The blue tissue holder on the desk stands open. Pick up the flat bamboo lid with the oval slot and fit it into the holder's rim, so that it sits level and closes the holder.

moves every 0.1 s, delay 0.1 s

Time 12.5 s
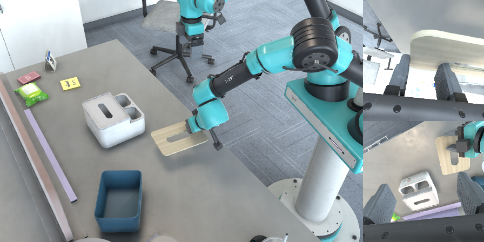C542 R512666525499600500534500406094 L514733501471578555411499455040

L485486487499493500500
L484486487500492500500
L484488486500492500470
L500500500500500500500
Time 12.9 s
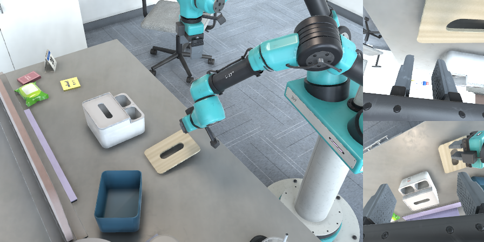C542 R512666525499600500534500406094 L507727495466579551416499445027

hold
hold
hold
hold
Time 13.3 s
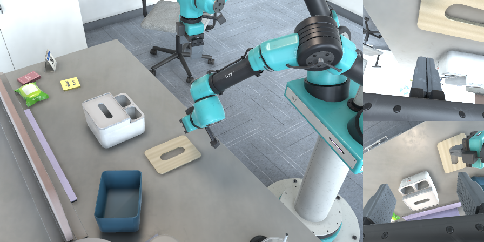C542 R512666525499600500534500406094 L509728497467579552415499448000

L500500500500500500540
L500500500500499500540
L499500499499498500540
L499500498499497499540
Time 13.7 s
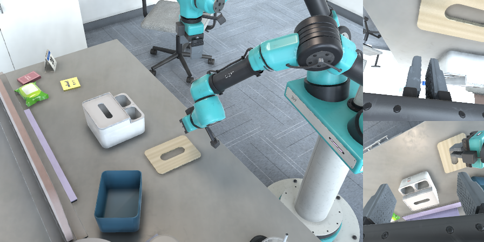C542 R512666525499600500534500406094 L509728496466579551416499446025

L499501498499496499540
L499501497498494498540
L498501496497492498500
L497501495497491498500
